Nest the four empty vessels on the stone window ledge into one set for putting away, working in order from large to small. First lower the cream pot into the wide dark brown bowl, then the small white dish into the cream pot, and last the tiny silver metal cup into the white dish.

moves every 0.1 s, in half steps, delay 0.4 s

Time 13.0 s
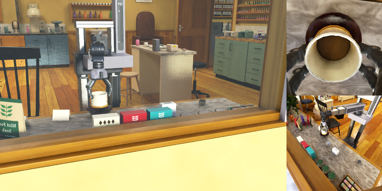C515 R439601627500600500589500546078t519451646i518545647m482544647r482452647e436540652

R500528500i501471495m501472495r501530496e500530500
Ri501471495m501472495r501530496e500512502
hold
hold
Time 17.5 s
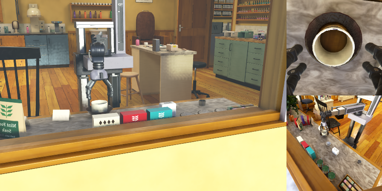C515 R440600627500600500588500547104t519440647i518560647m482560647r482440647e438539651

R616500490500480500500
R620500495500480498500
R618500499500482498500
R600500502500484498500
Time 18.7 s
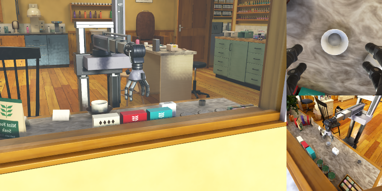C515 R492600624499600500571500570104t519440647i518560647m482560647r482440647e482539647

R500514500e498514500
R500530500e498530500
R500544500e498540500
R500554500e500544500
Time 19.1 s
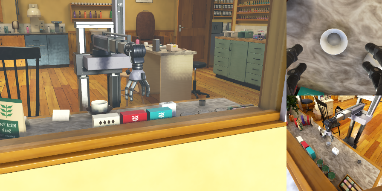C515 R492601624500600500571500570104t519440647i518560647m482560647r482440647e482539647

R500558500e500544500
R500556500e500544500
R500556500e500544500
R500556500e500544500
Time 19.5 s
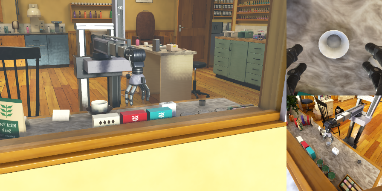C515 R492609624500600500571500570104t519440647i518560647m482560647r482440647e482547647

R500552500e498544500
R500540500e500540500
R500522500e500522500
hold
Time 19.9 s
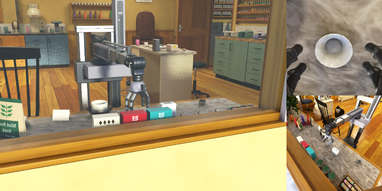C515 R492619624500600500571500570104t519440647i518560647m482560647r482440647e482557647

hold
hold
hold
Rt500508500i500496500m500496500r500504500
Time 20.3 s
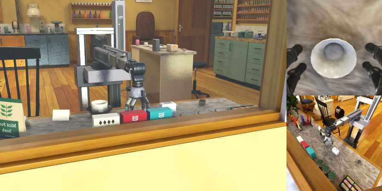C515 R492624624500600500571500570104t519440647i518560647m482560647r482440647e482563647

Rt500513500i500491500m500491500r500510500
Rt500513500i500489500m500489500r500511500
Rt500507500i500489500m500489500r500511500
Ri500489500m500489500r500511500
Rt500502500i500489500m500489500r500511500
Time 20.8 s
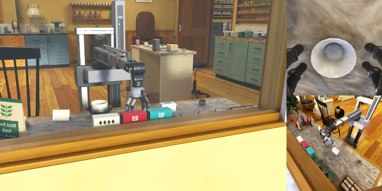C515 R492624624500600500571500570093t519447647i518556647m482556647r482444647e482562647

Rt500504500i500489500m500489500r500511500
Rt500507500i500495500m500500499r500505500
Rt500508500i500501500m500502500r500499500
Rt499500500i500498500m500498500r500502500
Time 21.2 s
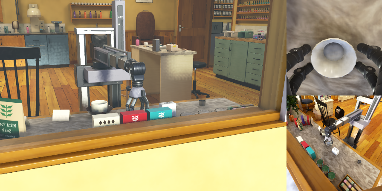C515 R492624624500600500571500570072t519454647i518542647m482543647r482457647e482562647

Rt500502500i500490499m500489499r500508499
Rt500506499i500483497m500482498r500514498
Rt500510498i500482496m500483497r500518497
Ri500485497
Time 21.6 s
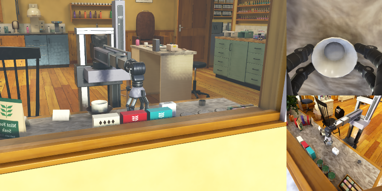C515 R492624624500600500571500570065t519460647i518541647m482542647r482458647e482562647

Rm500486498
Rt500509499
hold
hold
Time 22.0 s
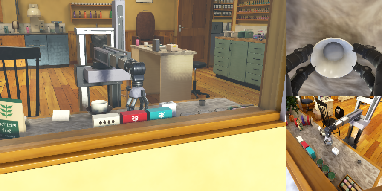C515 R492624624500600500571500570061t519460646i518537646m482538646r482459647e482562647

R500496500
R500486500e498486500
R500472500e498472500
R500458500e500462500
R500446500e500456500
R500442500e500456500
R500442500e498456500
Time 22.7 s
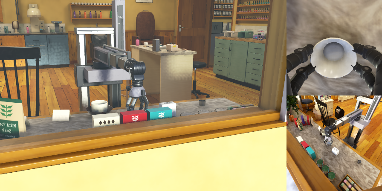C515 R492622624500600500571500570061t519460646i518537646m482538646r482459647e482559647

R500442500e498456500
R500442500e498456500
R500444500e500456500
R500446500e500458500
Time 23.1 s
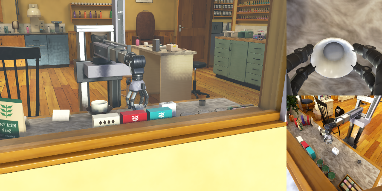C515 R492612624500600500571500570061t519460646i518537646m482538646r482459647e482550647

R500452500e500456500
R500468500e500468500
hold
hold
